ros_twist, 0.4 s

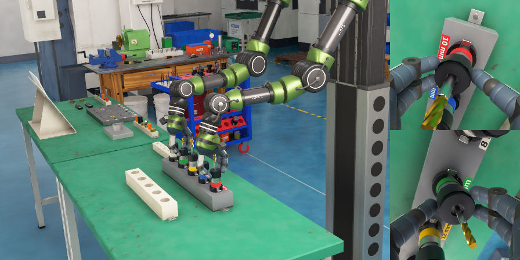R 627 -143 126, -19 -9 -98, -87 -44 21, 34, tips 0 -27 145, 12 24 146, -12 25 147. L 633 126 126, -21 -3 -98, 97 15 -21, 34, tips 0 26 145, 12 -25 146, -12 -25 147. Base. Camera 1397 1587 781, -41 -86 -29, -89 45 -6

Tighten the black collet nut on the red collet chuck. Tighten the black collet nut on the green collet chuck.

right_twist: {linear: {x: -0.003, y: 0.002, z: 0.002}, angular: {x: 0.01, y: 0.00, z: 2.05}}
right_gripper: {position: 0.041}
right_thumb: {thumb_x: 0.000, thumb_y: -0.009, thumb_z: 0.000}
right_index: {index_x: 0.000, index_y: 0.007, index_z: 0.000}
right_middle: {middle_x: 0.000, middle_y: 0.009, middle_z: 0.000}
left_twist: {linear: {x: -0.004, y: 0.003, z: -0.001}, angular: {x: 0.01, y: 0.00, z: 2.05}}
left_gripper: {position: 0.040}
left_thumb: {thumb_x: 0.000, thumb_y: 0.007, thumb_z: 0.001}
left_index: {index_x: 0.000, index_y: -0.007, index_z: 0.001}
left_middle: {middle_x: 0.000, middle_y: -0.007, middle_z: 0.001}
cmd_vel: {linear: {x: 0.000, y: 0.000}, angular: {z: 0.000}}
